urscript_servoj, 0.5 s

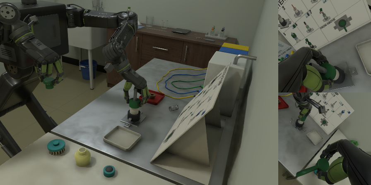R joints 69 75 -42 144 -100 88 -129, 341 -232 224, -1 0 -100, 97 26 -1, 30, tips 15 23 124, 24 67 125, 6 69 125, -10 43 56, -22 42 51. L joints 93 14 -103 91 55 -80 97, 546 13 87, 0 0 -100, -97 -24 0, 38, tips 15 -19 124, 24 -72 125, 7 -72 125, -10 -43 56, -22 -41 51. Torso joints 375. Base. Camera 910 -747 563, -37 81 -46, 89 45 7
servoj([1.2079, 1.3074, -0.7384, 2.5113, -1.7370, 1.5282, -2.2580]) # right
rq_move(174) # right
set_thumb([0.015, 0.023, 0.124]) # right
set_index([0.024, 0.067, 0.125]) # right
set_middle([0.006, 0.069, 0.125]) # right
set_ring([-0.010, 0.043, 0.056]) # right
set_little([-0.022, 0.042, 0.051]) # right
servoj([1.6201, 0.2429, -1.7962, 1.5839, 0.9624, -1.4038, 1.6993]) # left
rq_move(154) # left
set_thumb([0.015, -0.019, 0.124]) # left
set_index([0.024, -0.072, 0.125]) # left
set_middle([0.007, -0.072, 0.125]) # left
set_ring([-0.010, -0.043, 0.056]) # left
set_little([-0.022, -0.041, 0.051]) # left
set_torso([0.375])
set_base([0.000, 0.000, 0.0000])

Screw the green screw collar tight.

servoj([1.2143, 1.3063, -0.7340, 2.5097, -1.7293, 1.5339, -2.2589]) # right
rq_move(214) # right
set_thumb([0.017, 0.041, 0.120]) # right
set_index([0.022, 0.058, 0.123]) # right
set_middle([0.007, 0.061, 0.123]) # right
servoj([1.6437, 0.4407, -1.8217, 1.6321, 1.1392, -0.8656, 0.8570]) # left
rq_move(194) # left
set_thumb([0.017, -0.043, 0.118]) # left
set_index([0.023, -0.060, 0.122]) # left
set_middle([0.006, -0.061, 0.121]) # left
set_ring([-0.010, -0.042, 0.056]) # left
set_little([-0.021, -0.041, 0.052]) # left
set_torso([0.373])
set_base([0.000, 0.000, -0.0001])
